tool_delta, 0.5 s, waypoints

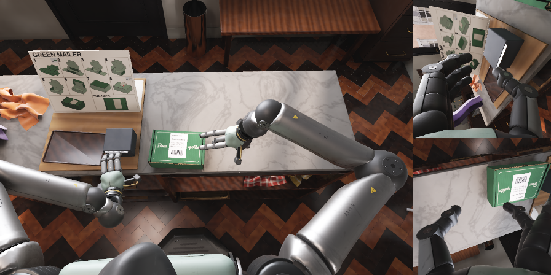R 83 859 340, -27 96 8, -96 -27 3, 72, tips 0 -46 145, 23 103 129, 0 44 147, -23 103 129. L -336 896 292, -21 43 88, 9 90 -42, 34, tips 0 27 145, 23 -25 146, 0 -25 147, -23 -25 146. Base. Camera 1940, 1 92 40, 100 -1 0

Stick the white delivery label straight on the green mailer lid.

done
